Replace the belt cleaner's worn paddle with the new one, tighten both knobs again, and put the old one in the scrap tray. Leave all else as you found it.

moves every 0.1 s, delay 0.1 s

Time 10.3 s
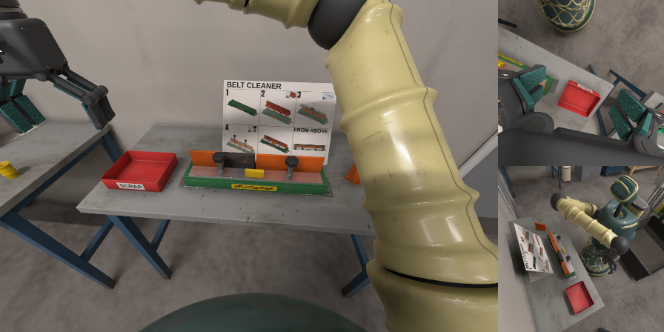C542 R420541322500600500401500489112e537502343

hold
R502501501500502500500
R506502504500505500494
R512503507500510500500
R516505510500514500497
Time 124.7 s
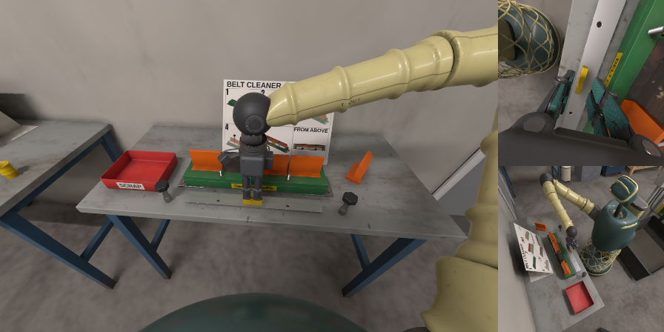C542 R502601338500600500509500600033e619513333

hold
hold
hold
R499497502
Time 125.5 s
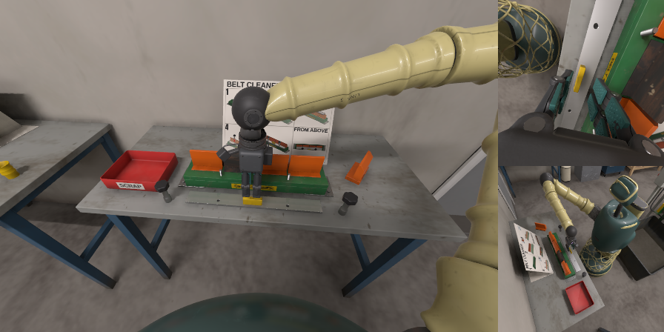C542 R501597339500600500509500600037e618512332

R493471512500500500504
R493474516
R493479520
R492485525
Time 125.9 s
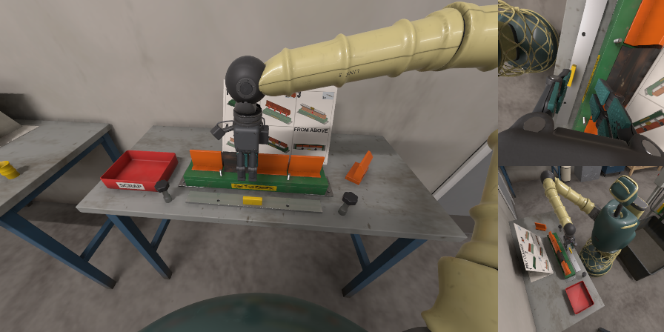C542 R498584346500600500508500600045e616508331

R490490529500500500504
R488493531
R488495531
R490497529
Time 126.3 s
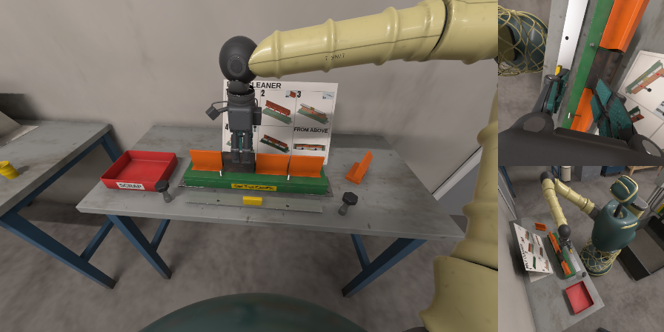C542 R494580359500600499509501600049e610508334

R492500526e489506511
R494506518
R496512510501500500505
R499517504
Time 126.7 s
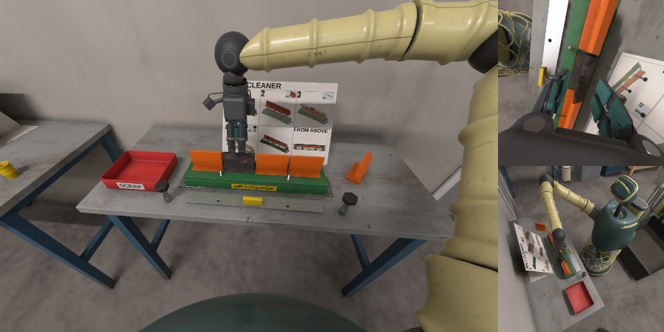C542 R491581368500600499508501600049e607510338

R501520501
R501521500
R500520500500500500497
R500519500
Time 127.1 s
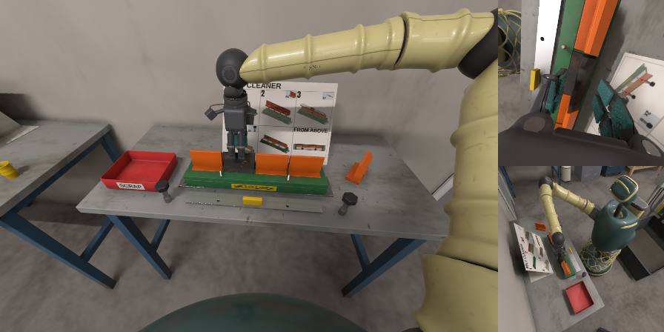C542 R491589369500600500509500600054e606513340

R501518500
R500516500
R499514500
R499511500
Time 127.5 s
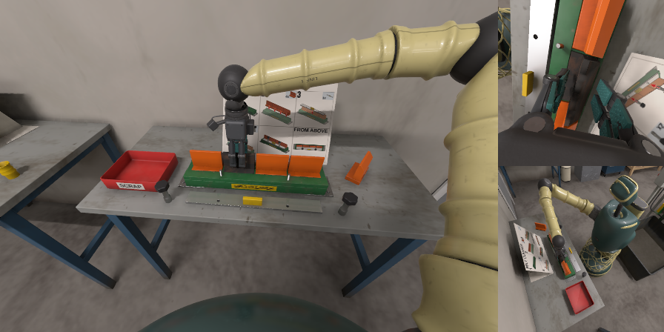C542 R491597369500600500508500600051e606516342

R500506500
R500502499
hold
hold
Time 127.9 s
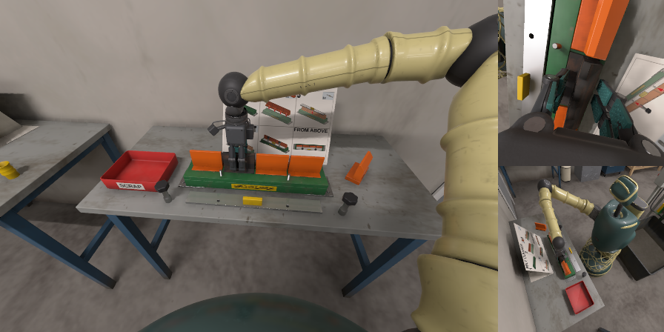C542 R491600369500600500509500600051e605517343

hold
R500500501500500500483
R501500501500500500460
R501500501500500500460
R500500500500500500468
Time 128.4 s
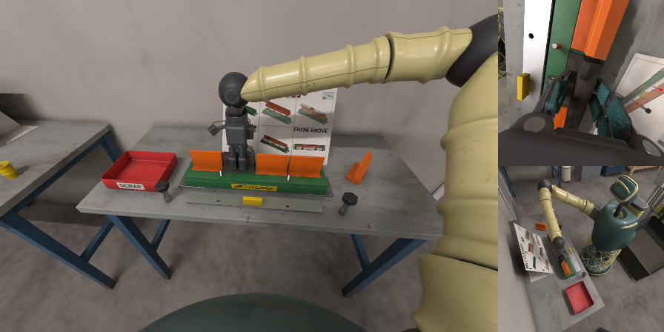C542 R491600370500600500509500600025e606517342

hold
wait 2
R500498500
R500496500
R499492500
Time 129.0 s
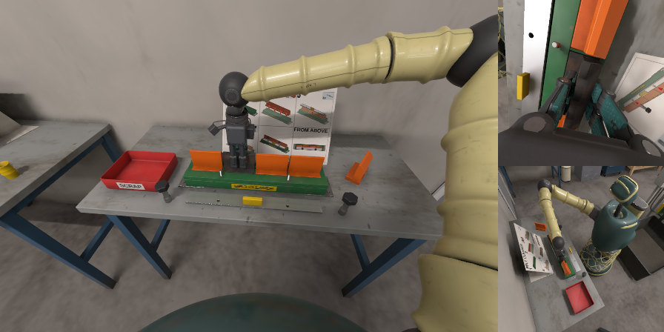C542 R491600370500600500508500600025e606517342

R499489500
R499489500
R500489500
R501491500
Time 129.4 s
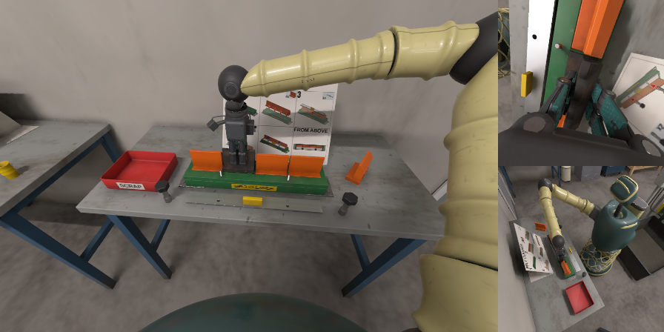C542 R491596370500600500508500600025e606516342

R501494500
R500497500
hold
hold
R499495499
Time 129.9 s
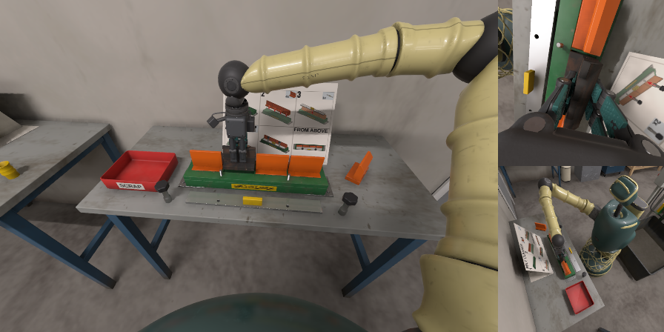C542 R491594370500600500509500600025e606515341

R499490499
R499485500
R500480500
R501477500
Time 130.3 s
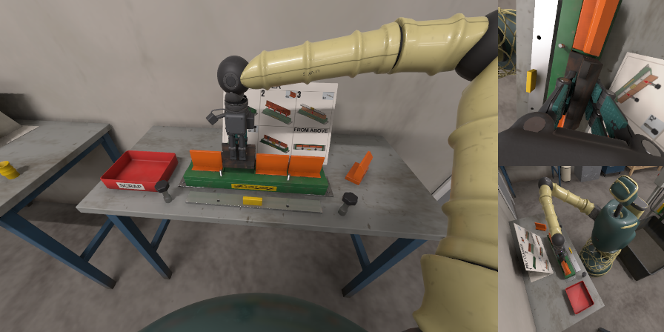C542 R491591370500600500508500600025e606513340

R501476500
R500477499
R498478499
R492482500
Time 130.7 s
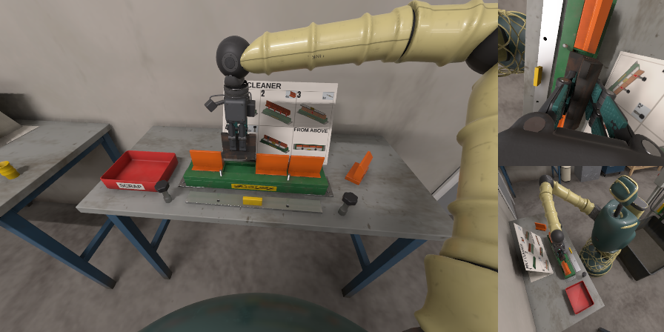C542 R491580370500600500509500600025e606509337

R483487501
R474492503e477497510
R467496503
R463498502
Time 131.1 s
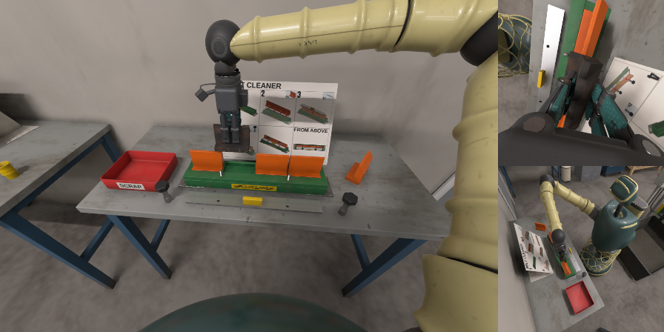C542 R483575370501600500509500600025e597507340

R461498500
R462497500
R463498501
R463500501
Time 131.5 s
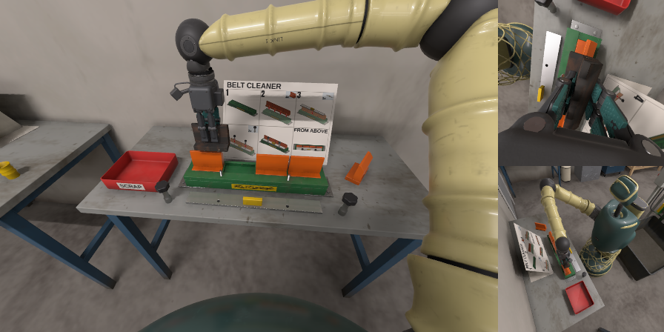C542 R468575371501600500508500600025e585505343

R463500500
R463499500
R463498501
R463499502
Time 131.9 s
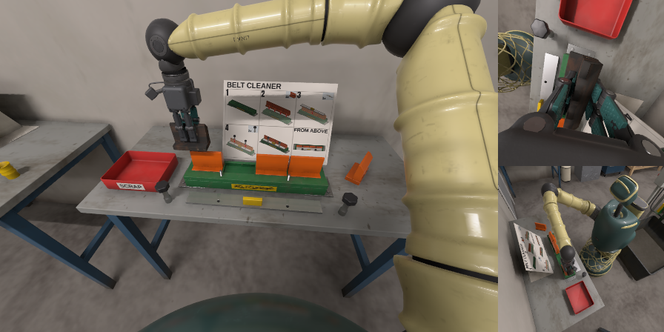C542 R452575371501600499509500600025e569505346

R463501502
R463504502
R463506502
R463510503
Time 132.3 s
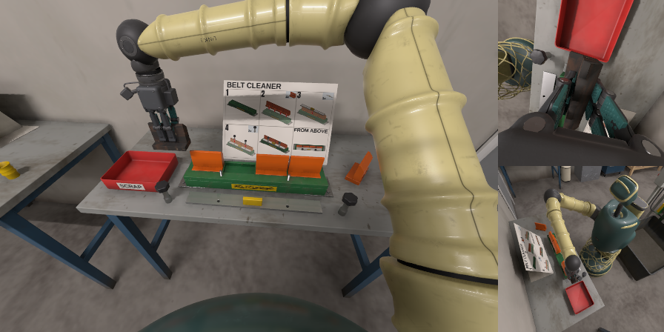C542 R436576372501600499509500600025e553506347

R464513503
R464513502
R464512500
R465512499
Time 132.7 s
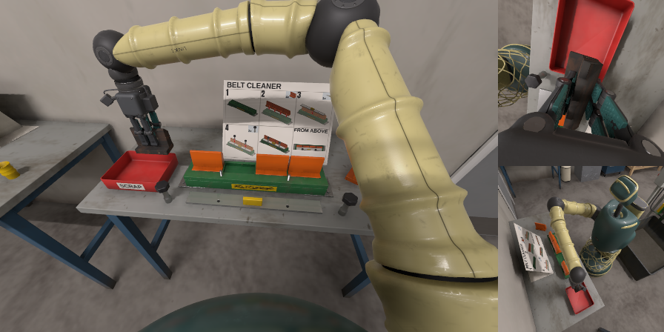C542 R420581373501600499509501600025e537510349

R468513499
R475515499
R482518500
R490521501
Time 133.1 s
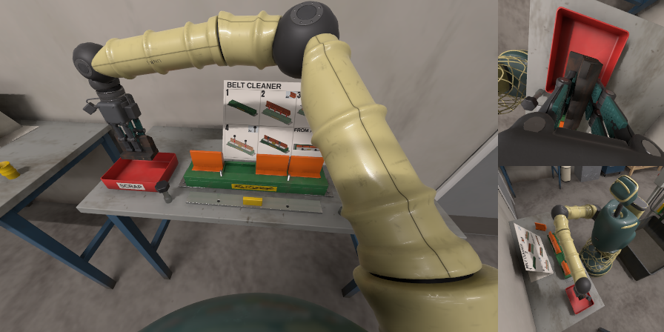C542 R407587372501600499508501600025e524515349

R496523501
R499525501
R501524500
R501524500
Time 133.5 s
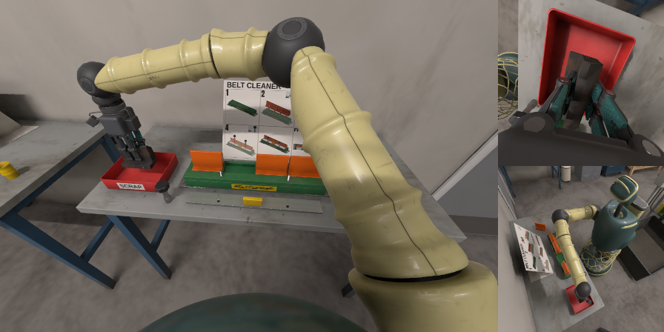C542 R404597373501600500508500600025e520520350

R500522500
R500518499
R500513500
R501508501
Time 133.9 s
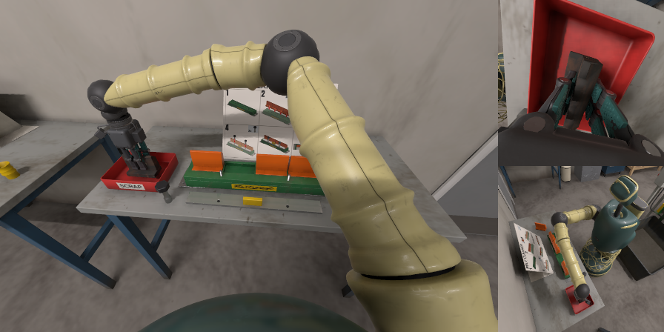C542 R404607373501600500509500600025e520524352

R501505501
R500502500
R500502500
hold
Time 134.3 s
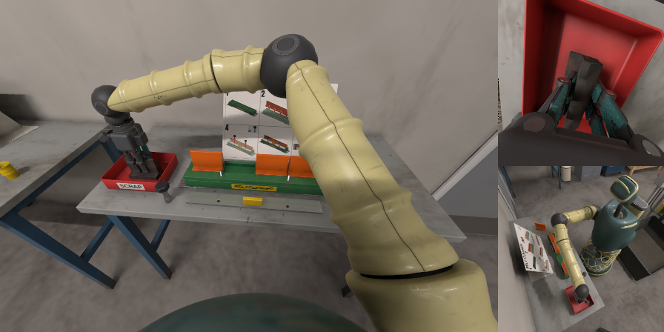C542 R404610373500600500508500600025e520526353

hold
R500502500500500500515
R500501500500500500527
hold
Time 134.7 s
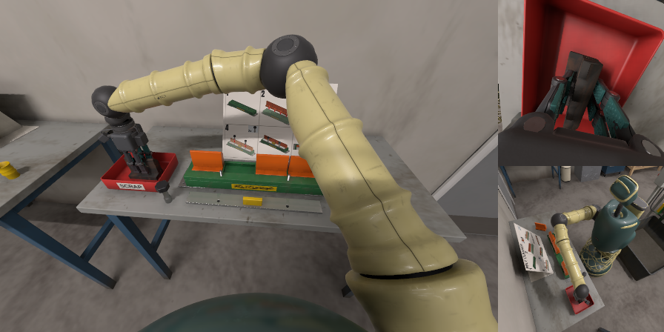C542 R404610373501600500508500600054e520526353

hold
hold
hold
R501495500
R501490499
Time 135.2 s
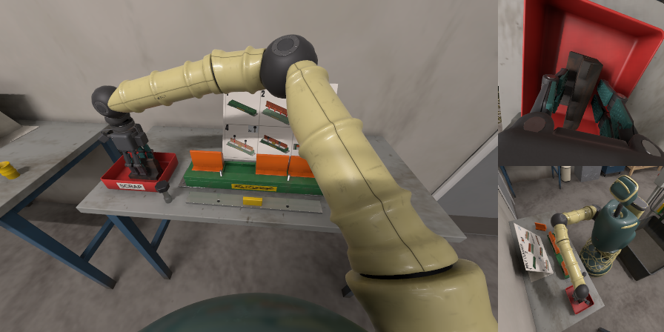C542 R404610373500600500508500600052e520526353

R501484500
R500480501
R499475501
R499472501e501486493
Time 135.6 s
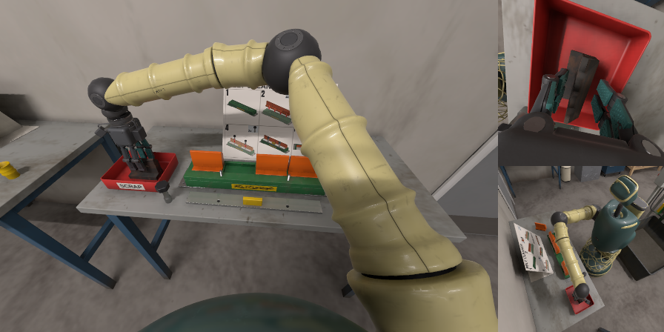C542 R404602374500600500508500600052e521522351

R502471500
R507472498500501500500
R519476497500504500500
R530480496500507500500
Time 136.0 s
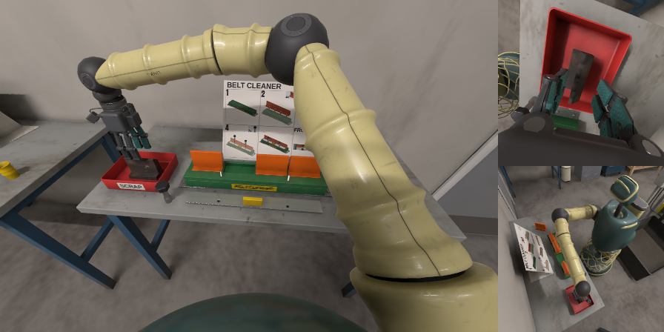C542 R406591374500600500509500600052e523517349

R540481496500508500500
R546482496500509500500
R548482495499510500500
R548483494499511500500
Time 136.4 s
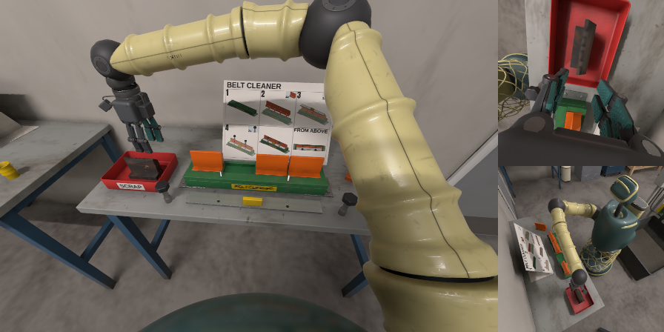C542 R424582372500600501522500597052e544507348

R549486495499512499500
R550491496499514499500
R551496498500516499500
R552500499500517499500
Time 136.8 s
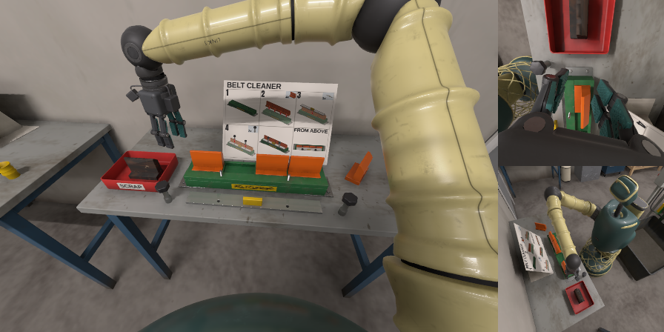C542 R446577370499600500541500591052e565501344

R552500499499518500500
R551499500499519500500
R551499500499519499500
R551500500499518499504
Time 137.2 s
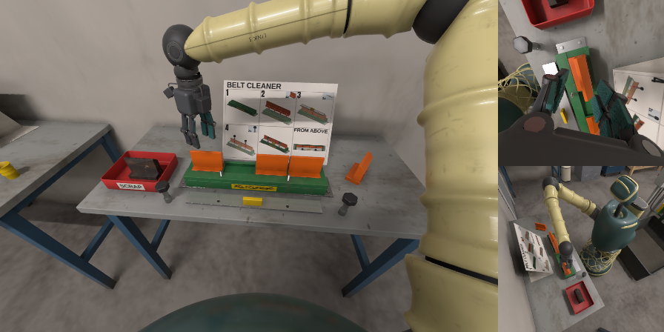C542 R468577370499600500564501577052e585498337

R552500499500518499500
R552500497500518499500
R552499496500518499500
R548499497500517499497
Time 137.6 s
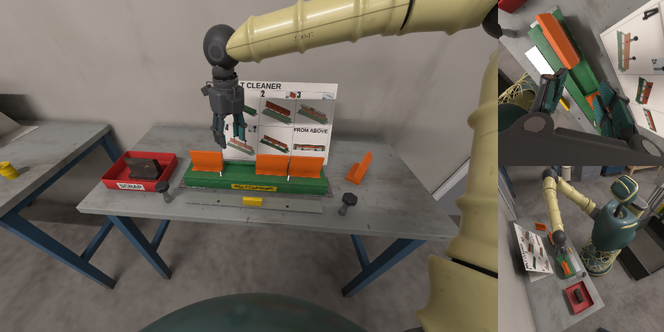C542 R488577369499600500580500560056e600497331

R531500499499511500500
hold
R499500501
hold
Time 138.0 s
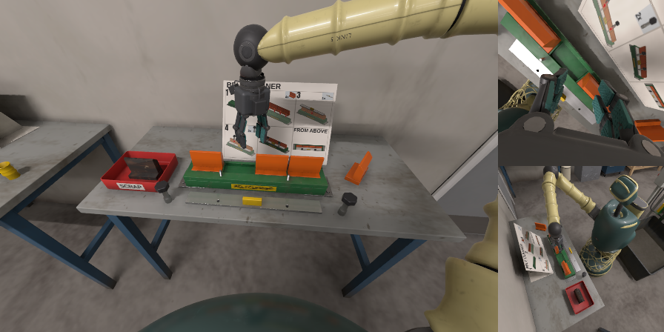C542 R501577369499600500589501546056e611497324

hold
hold
hold
hold
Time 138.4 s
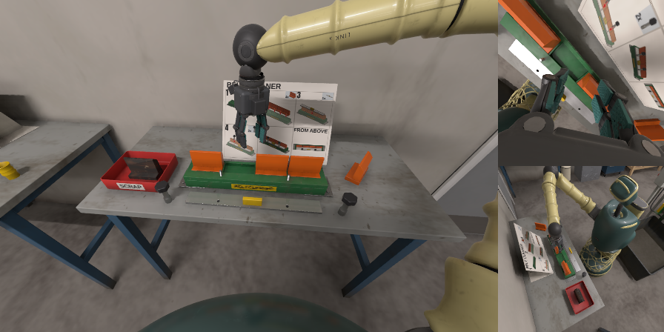C542 R501577369499600499589501546053e611497324

hold
R523499500500508500504
R545499500500516499500
R555498498500518500500
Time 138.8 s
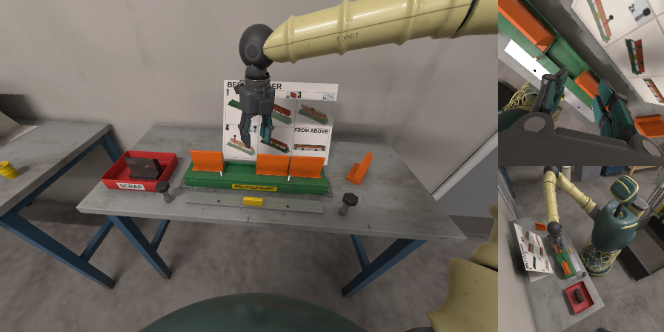C542 R511577369500600500594500535057e619497320

R551500498500518500500
R549500499500519499500
R550499500500519499500
R550499500500518499500
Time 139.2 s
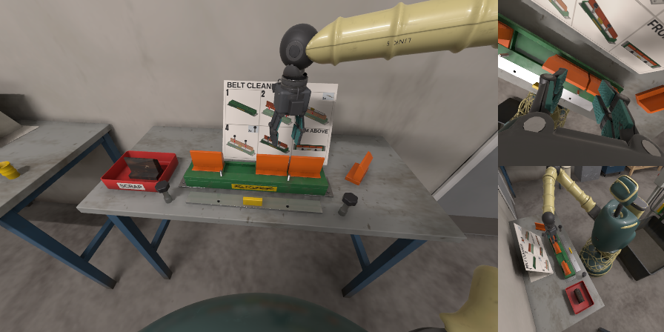C542 R530577369499600500599501512057e631500311

R549501500500518499503
R549500499500518499500
R550498498500519499497
R551499497500519499500
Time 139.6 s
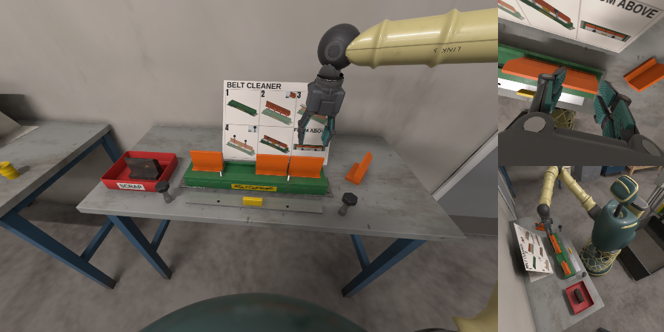C542 R552577369499600500599501484060e646506298

R550501498500518499500
R550506500499516499500e529530477
R550510502499515499500e532544484
R551513505500515499500
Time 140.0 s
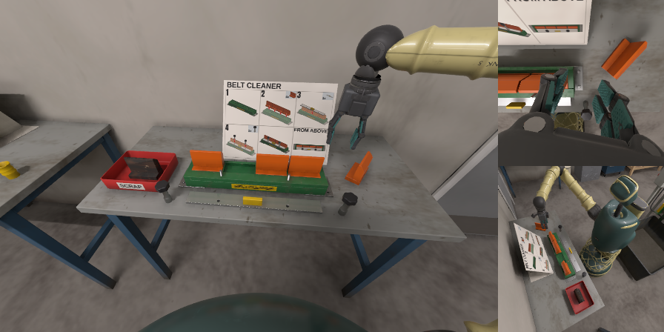C542 R574578368499600500592501460056e660516287

R550513506500514499500
R546510505500513499500e519530483
R542510504500512499500e518535487
R533513504500509499500e514534493
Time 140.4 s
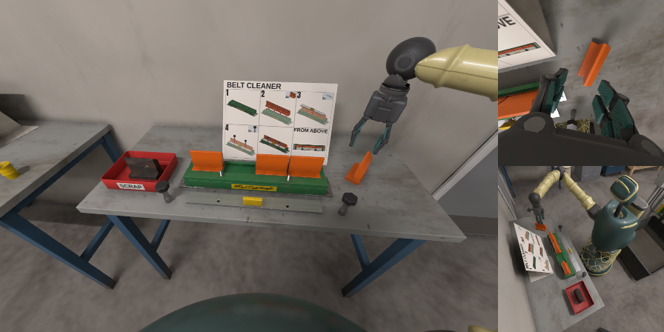C542 R594583370498600500581502442056e671533279

R522517503500506499500
R510517502500503498500
R501514500500501498500
R497510500
